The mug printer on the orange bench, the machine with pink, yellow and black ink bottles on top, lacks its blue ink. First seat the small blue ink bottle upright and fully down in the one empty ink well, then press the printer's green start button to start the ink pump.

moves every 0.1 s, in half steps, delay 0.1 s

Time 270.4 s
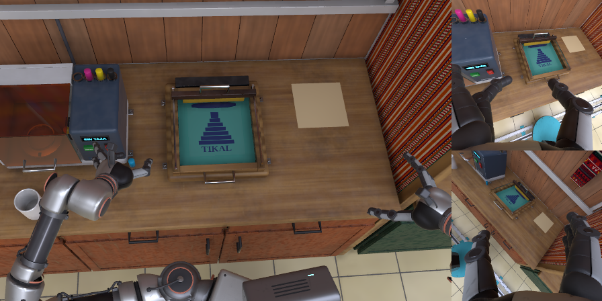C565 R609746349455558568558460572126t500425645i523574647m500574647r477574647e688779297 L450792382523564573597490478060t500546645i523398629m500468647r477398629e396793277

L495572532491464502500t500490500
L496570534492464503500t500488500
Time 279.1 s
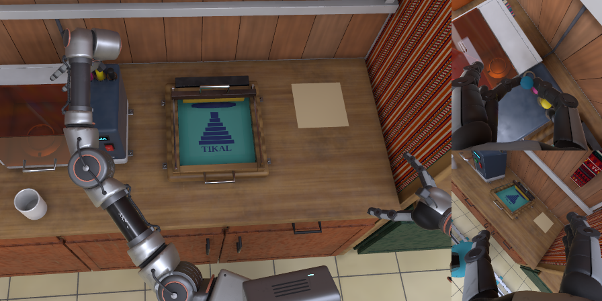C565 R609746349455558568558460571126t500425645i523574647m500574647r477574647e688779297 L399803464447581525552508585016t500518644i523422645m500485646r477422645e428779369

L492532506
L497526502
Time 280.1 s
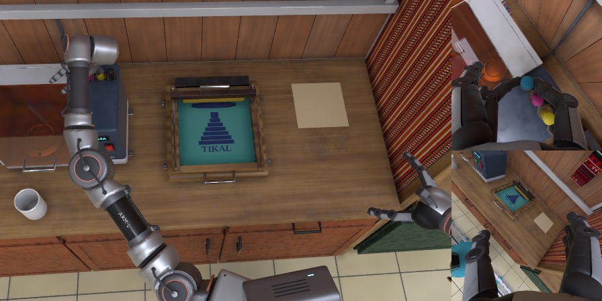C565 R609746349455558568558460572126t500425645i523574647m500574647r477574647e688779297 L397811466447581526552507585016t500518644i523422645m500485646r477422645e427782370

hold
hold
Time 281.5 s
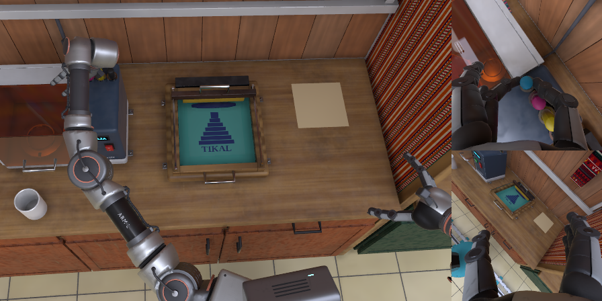C565 R609746349455558568558460572126t500425645i523574647m500574647r477574647e688779297 L396815466447581526552507585016t500518644i523422645m500484646r477422645e426784369

hold
hold
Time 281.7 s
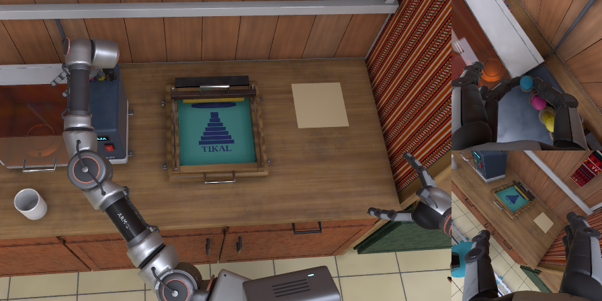C565 R609746348455558568558460572126t500425645i523574647m500574647r477574647e688779297 L396815466447581526552507585016t500518644i523422645m500484646r477422645e426784369

hold
Lt500493497m500511496
Lt500501500m500501500
L500500500m500499500
Lt500501500m500498500
Lt500502500m500498500
Lt500503500m500498500
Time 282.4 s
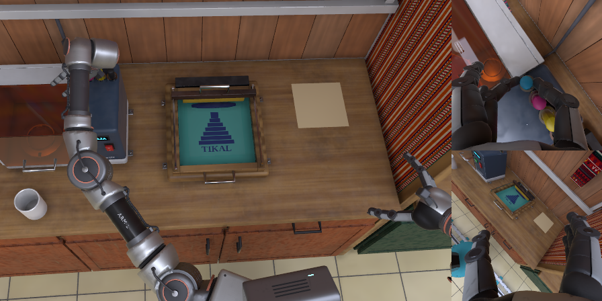C565 R609746349455558568558460572126t500425645i523574647m500574647r477574647e688779297 L396815466447581526552507585020t500520644i523422645m500482647r477422645e426784369

Lt500508500i500490495m500493500r500490495
Lt500506501i500484491r500483491
Li500484490m500495500r500484490
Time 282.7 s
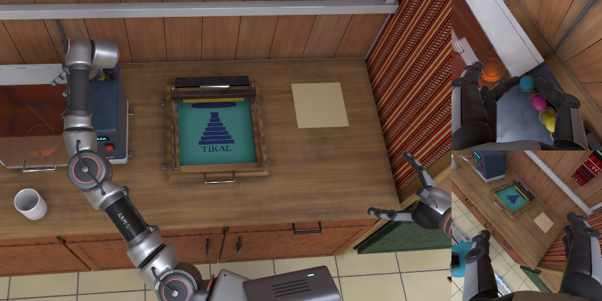C565 R609746349455558568558460572126t500425645i523574647m500574647r477574647e688779297 L396815466447581526552507585025t500522644i523421644m500480647r477421644e426784369

Li500485490r500487491
Li500490493r500492493
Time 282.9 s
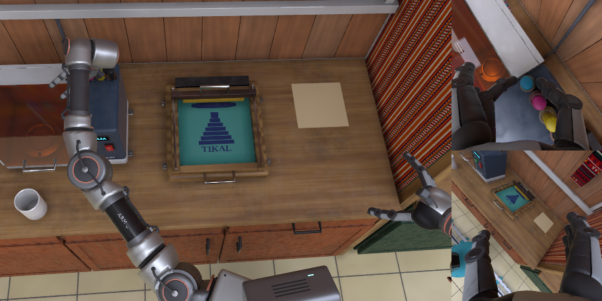C565 R609746349455558568558460572126t500425645i523574647m500574647r477574647e688779297 L396815466447581526552507585032t500526645i523409638m500476647r477407637e426784369

Li500493494r500491492
Li500497497
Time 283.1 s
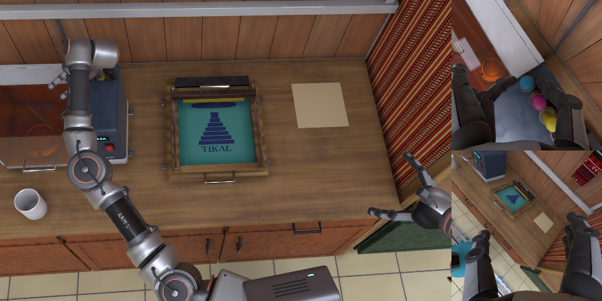C565 R609746349455558568558460572126t500425645i523574647m500574647r477574647e688779297 L396815466447581526552507585033t500526645i523401632m500475647r477405636e426784369

Li500498498r500492493
hold
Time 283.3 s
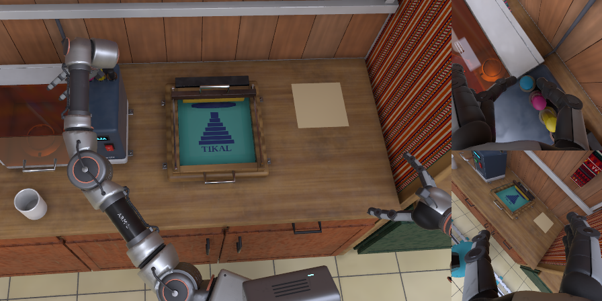C565 R609746349455558568558460572126t500425645i523574647m500574647r477574647e688779297 L396815466447581526552507585034t500526645i523400631m500475647r477403634e426784369

L500494500r500496496
L500484500r500497497
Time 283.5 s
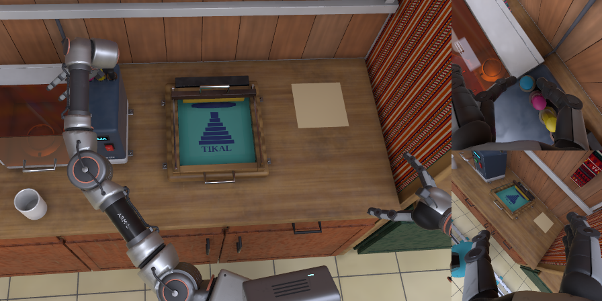C565 R609746349455558568558460572126t500425645i523574647m500574647r477574647e688779297 L396815466447581526552507585034t500526645i523398629m500475647r477400631e426784369

L500472500
L500462500r500496496
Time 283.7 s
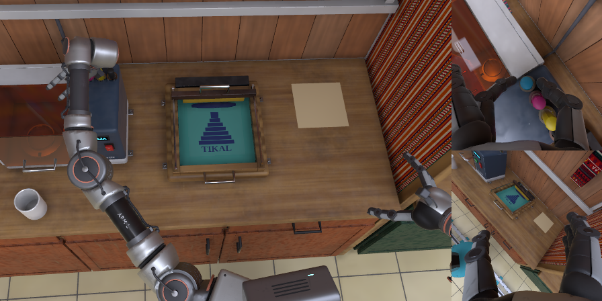C565 R609746349455558568558460572126t500425645i523574647m500574647r477574647e688779297 L396813466447581526552507585034t500526645i523398629m500475647r477400631e426784369

L505458491500502500500
L512456473501506502500
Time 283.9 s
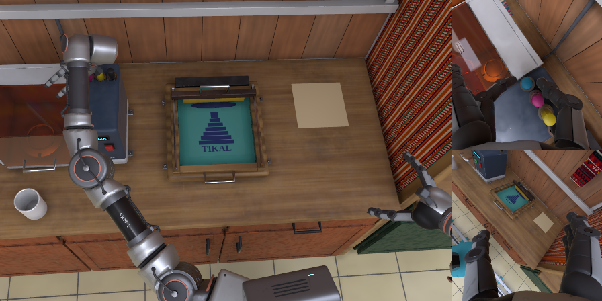C565 R609746349455558568558460572126t500425645i523574647m500574647r477574647e688779297 L396809466447581526552507585034t500526645i523398629m500475647r477400631e427782370

L519464450503514500500
L529482424504526499500
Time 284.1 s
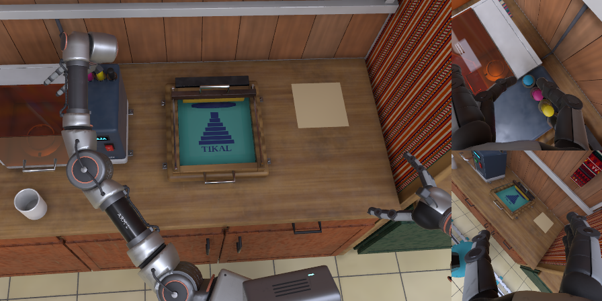C565 R609746349455558568558460572126t500425645i523574647m500574647r477574647e688779297 L398805464447580528554506584034t500526645i523398629m500475647r477400631e425781367

L537498407506532501500
L540506402506534501500
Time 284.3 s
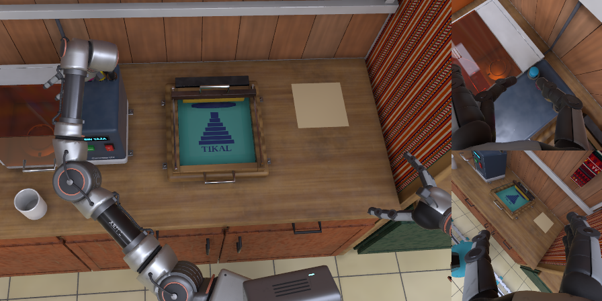C565 R609746349455558568558460572126t500425645i523574647m500574647r477574647e688779297 L401802456450580534562505579034t500526645i523398629m500475647r477400631e416784359

L543506403504534499500
L543506403504534499500
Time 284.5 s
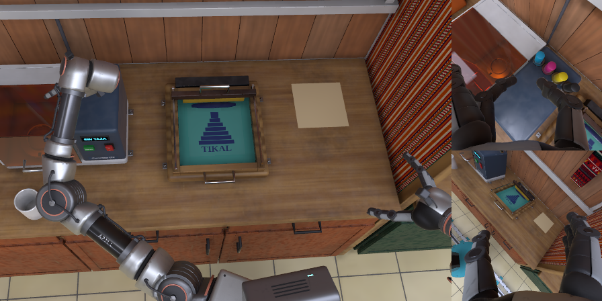C565 R608746348455558568557460572126t500425645i523574647m500574647r477574647e688779297 L405802445454578543571503570034t500526645i523398629m500475647r477400631e407791349

L541506404504534499500
L541506404505534496500
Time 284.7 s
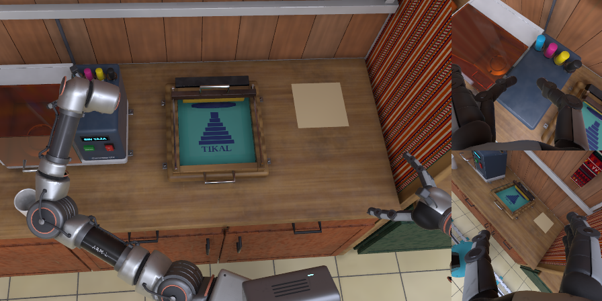C565 R609746349455558568557460572126t500425645i523574647m500574647r477574647e688779297 L410803435460577550580502561034t500526645i523398629m500475647r477400631e401798340

L541506404505536496500e478570433
L541506404504536499500e484570438
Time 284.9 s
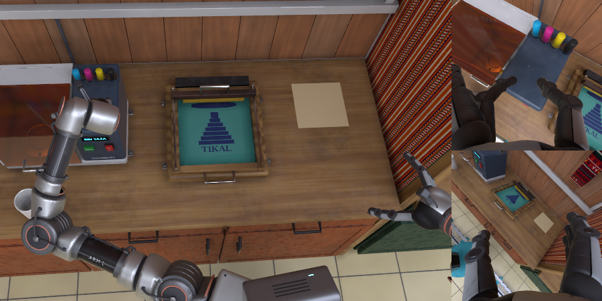C565 R609746349455558568557460572126t500425645i523574647m500574647r477574647e688779297 L415803425467575557587500550034t500526645i523398629m500475647r477400631e398805332

L541514407504534499500e490572439
L539524408504534499500e496574437
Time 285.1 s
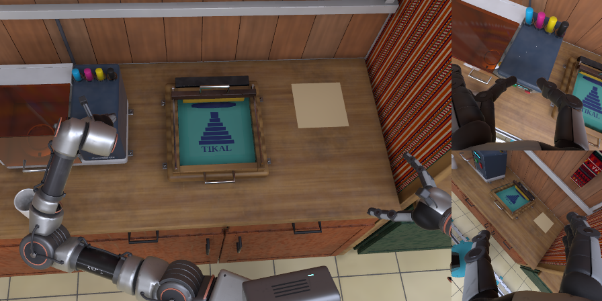C565 R609746348455558568557460572126t500425645i523574647m500574647r477574647e688779297 L419804414475574563592500538034t500526645i523398629m500475647r477400631e396813325

L537540415504536499500e499572422
L532558424504536499500
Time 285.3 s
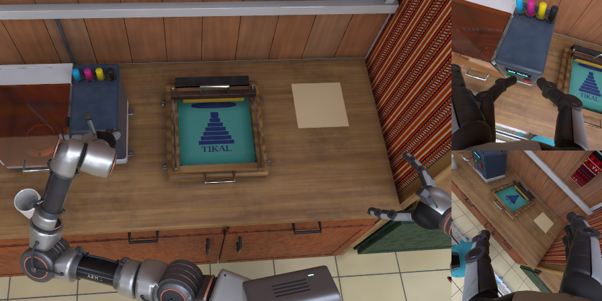C565 R609746349455558568558460572126t500425645i523574647m500574647r477574647e688779297 L424806404482572567597499526034t500526645i523398629m500475647r477400631e395821318

L524578440504536499500
L516592459506536498500e533596403
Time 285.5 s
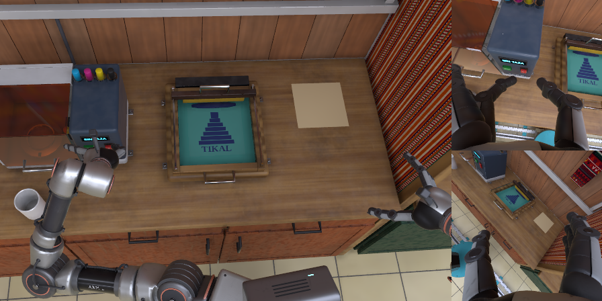C565 R609746349455558568558460572126t500425645i523574647m500574647r477574647e688779297 L428812396491570570599499513034t500526645i523398629m500475647r477400631e396829308

L508602478506536498500e545598408
L501604492506536498500e551586419
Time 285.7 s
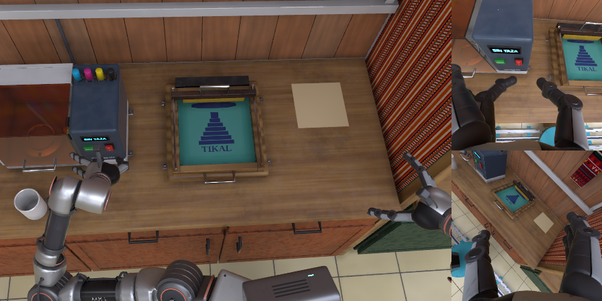C565 R609746348455558568557460572126t500425645i523574647m500574647r477574647e688779297 L430821391500569573600499500034t500526645i523398629m500475647r477400631e399839298

L497602500504534499500e549572433
L497598502506532501500
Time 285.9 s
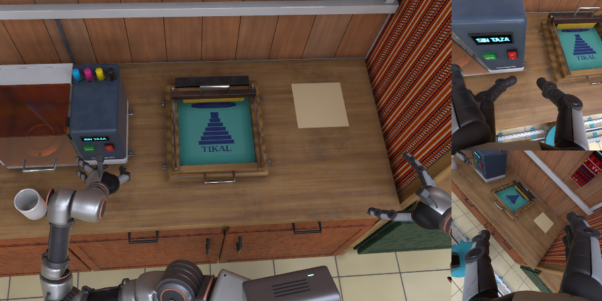C565 R609746349455558568557460572126t500425645i523574647m500574647r477574647e688779297 L430833390510567573599499487034t500526645i523398629m500475647r477400631e404849289

L497584510506526501500e527524451
L498566520504518499500e505494468
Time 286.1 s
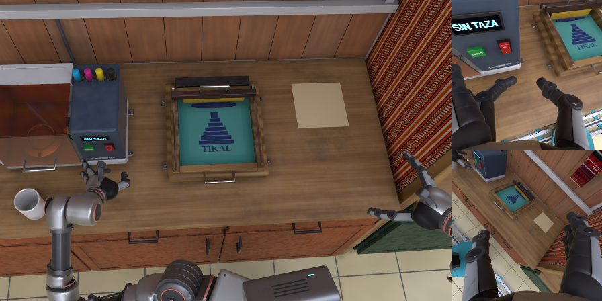C565 R609746349455558568558460572126t500425645i523574647m500574647r477574647e688779297 L430843391519566573597500475034t500526645i523398629m500475647r477400631e409855283

L495546527502510499500e489478486
L495526529e479468499
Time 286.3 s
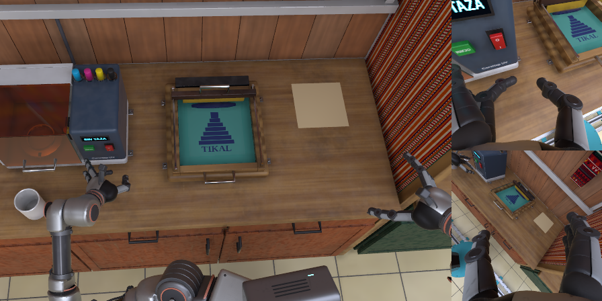C565 R609746348455558568558460572126t500425645i523574647m500574647r477574647e688779297 L430851393524565572595500468034t500526645i523398629m500475647r477400631e410855279

L497512522e480470503
L500504510e490486500
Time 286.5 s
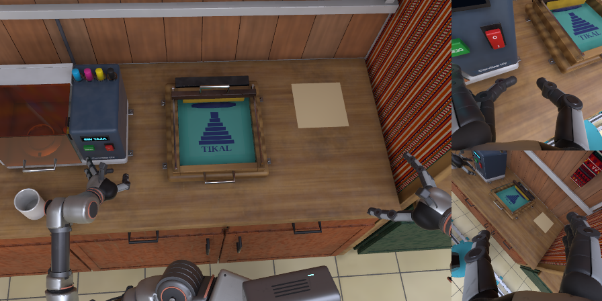C565 R609746349455558568558460572126t500425645i523574647m500574647r477574647e688779297 L430854396526565572594500466034t500526645i523398629m500475647r477400631e408851279

hold
L500500500
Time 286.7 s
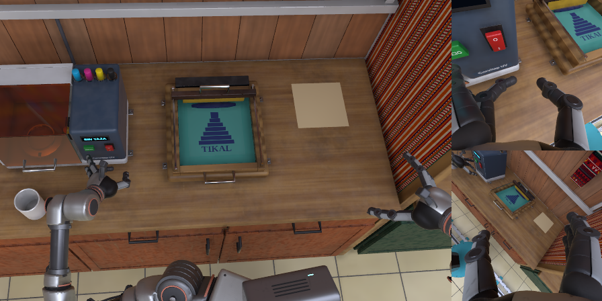C565 R609746349455558568558460572126t500425645i523574647m500574647r477574647e688779297 L430854397526565572594500466034t500526645i523398629m500475647r477400631e406849279

hold
L501502507
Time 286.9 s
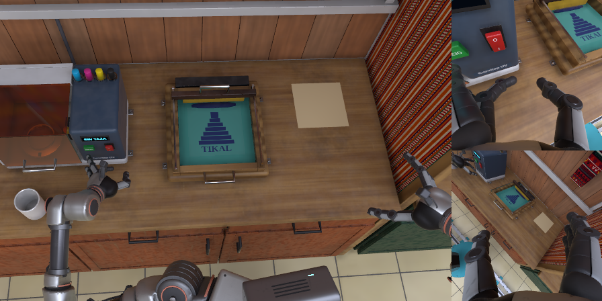C565 R609746348455558568558460572126t500425645i523574647m500574647r477574647e688779297 L430854397526564572594500466034t500526645i523398629m500475647r477400631e406849279

L499500518
L499500524
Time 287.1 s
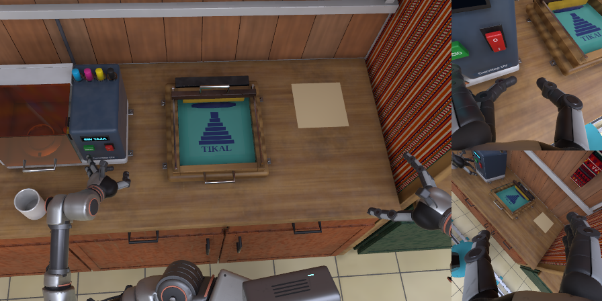C565 R609746349455558568558460572126t500425645i523574647m500574647r477574647e688779297 L430855398526564572594500466034t500526645i523398629m500475647r477400631e406849280

L497500522
L498500517
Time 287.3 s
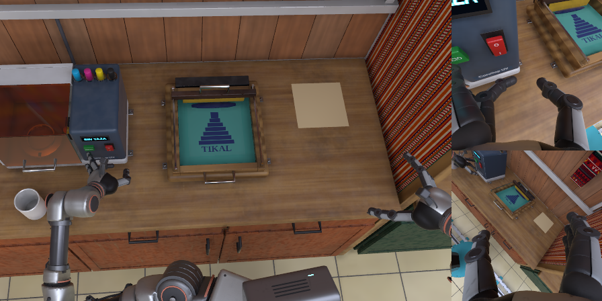C565 R609746349455558568558460572126t500425645i523574647m500574647r477574647e688779297 L429855401526565572594500466034t500526645i523398629m500475647r477400631e405848282

L498500514
L499500511
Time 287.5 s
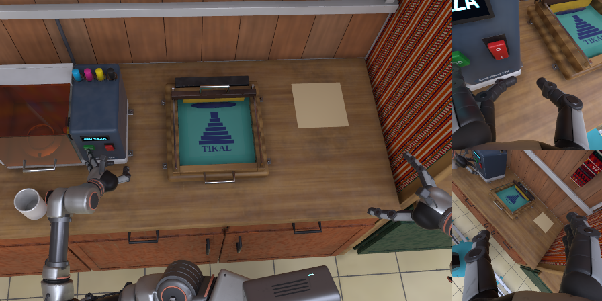C565 R609746349455558568558460572126t500425645i523574647m500574647r477574647e688779297 L429855403526565572594500466034t500526645i523398629m500475647r477400631e404848284

hold
Li500499499
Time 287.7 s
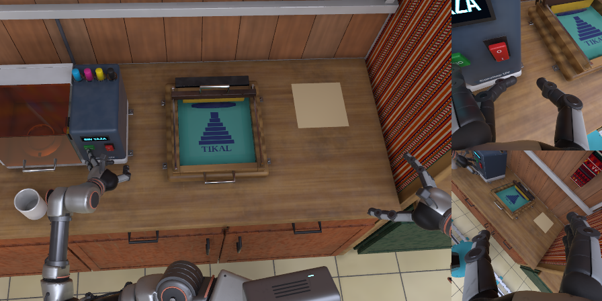C565 R609746348455558568558460572126t500425645i523574647m500574647r477574647e688779297 L429854403525564572594500467034t500526645i523398630m500475647r477400631e404847285

hold
hold
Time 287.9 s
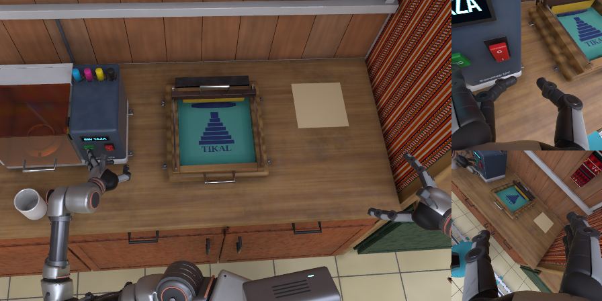C565 R609746348455558568558460572126t500425645i523574647m500574647r477574647e688779297 L429854403525564573595500468034t500526645i523398630m500475647r477400631e404847285

L500500487t500505500m500495500e507508489
L503498465t500511500m500489500e513512472
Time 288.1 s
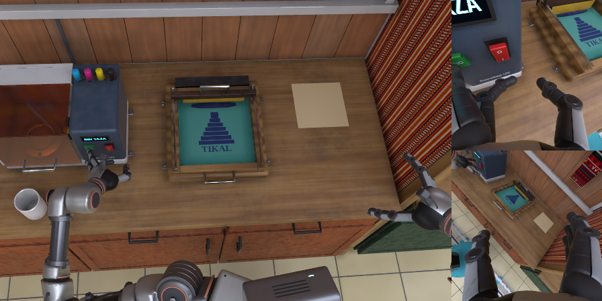C565 R609746348455558568558460572126t500425645i523574647m500574647r477574647e688779297 L429854403525564573595500468034t500526645i523398630m500475647r477400631e404847285

L505492445496504501500t500513500i500499499m500487500e512502457
L505484432491502502500e508490455
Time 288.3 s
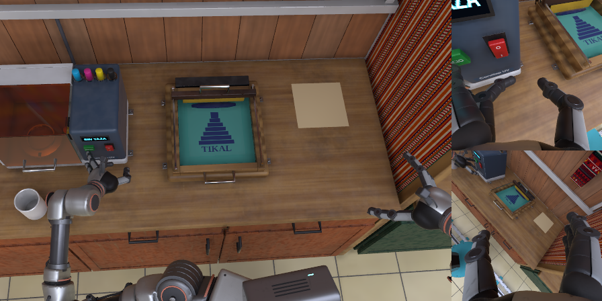C565 R609746349455558568558460572126t500425645i523574647m500574647r477574647e688779297 L429854400525564572594500467041t500530645i523398629m500471647r477400631e406849281

L505476432488500504500m500495500e500480462
L506472439485500507500e493474475
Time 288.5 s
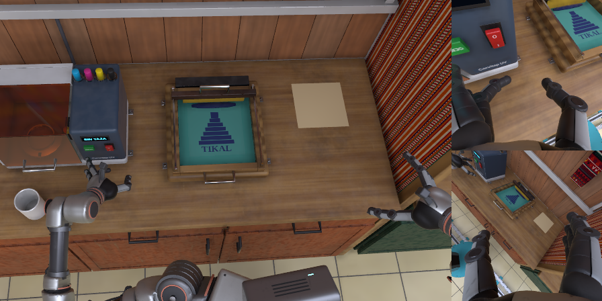C565 R609746349455558568558460572126t500425645i523574647m500574647r477574647e688779297 L430853393525566570594500467055t500537645i523397629m500464647r477400631e407848276

L506474452485502504500i500500501
L504480463488502501500
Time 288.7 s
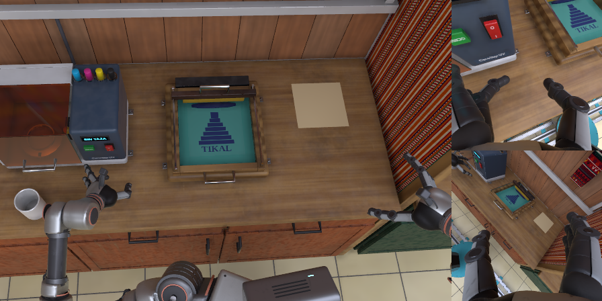C565 R609746348455558568558460572126t500425645i523574647m500574647r477574647e688779297 L430850386523570567594501467059t500539645i523397628m500462647r477400631e406846273

L501488479
L499496493497500502500
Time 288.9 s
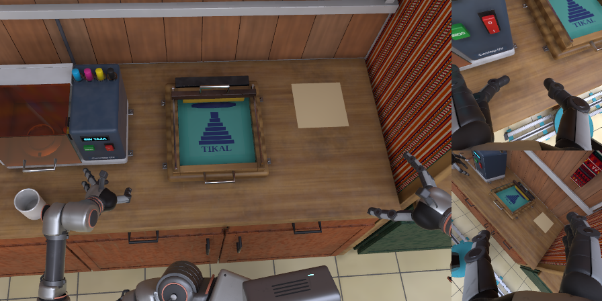C565 R609746349455558568558460572126t500425645i523574647m500574647r477574647e688779297 L431847381523573564594500467059t500539645i523396628m500462647r477400631e406843271

L500500500498500501500i500499499
hold
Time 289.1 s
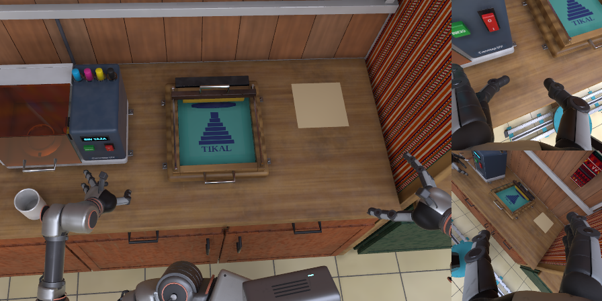C565 R609746348455558568558460572126t500425645i523574647m500574647r477574647e688779297 L431847380522574563594500467060t500540645i523399630m500462647r477400631e405842271

hold
hold
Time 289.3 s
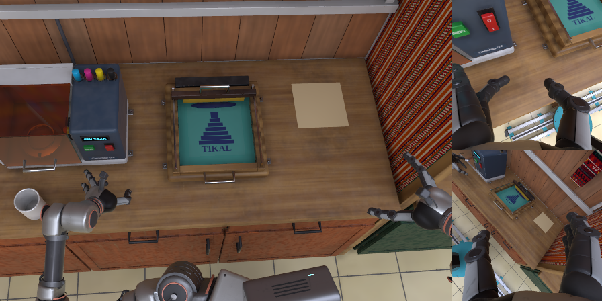C565 R609746349455558568558460572126t500425645i523574647m500574647r477574647e688779297 L431847380522574563594500467060t500540645i523399630m500462647r477400631e405842271

hold
hold
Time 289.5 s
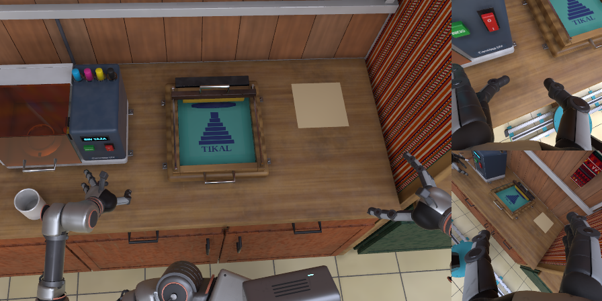C565 R609746349455558568558460572126t500425645i523574647m500574647r477574647e688779297 L431847380522574563594500466060t500540645i523399630m500462647r477400631e405842271

hold
hold
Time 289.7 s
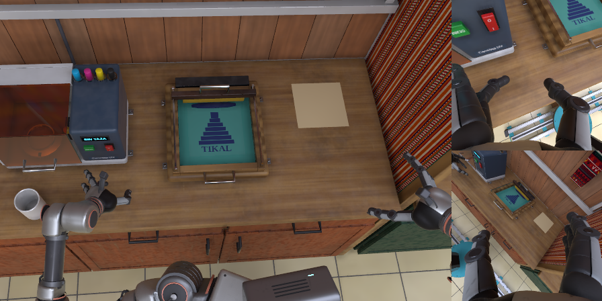C565 R609746349455558568558460572126t500425645i523574647m500574647r477574647e688779297 L431847380522574563594500466060t500540645i523399630m500462647r477400631e405842271

hold
hold
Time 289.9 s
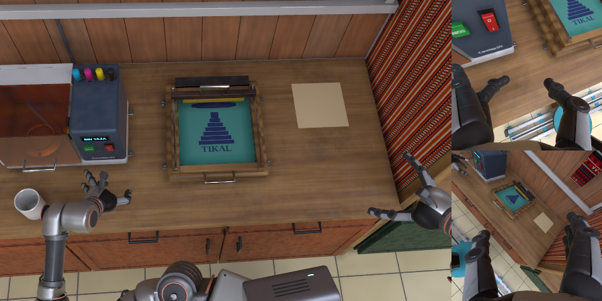C565 R609746349455558568558460572126t500425645i523574647m500574647r477574647e688779297 L431847381522574563594500466060t500540645i523399630m500462647r477400631e405842271

hold
hold
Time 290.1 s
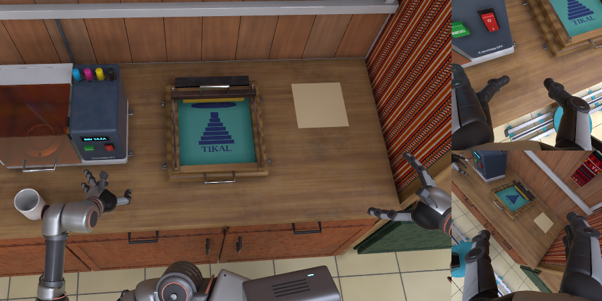C565 R609746349455558568558460572126t500425645i523574647m500574647r477574647e688779297 L431847380522574563594500466060t500540645i523399630m500462647r477400631e405842271

done
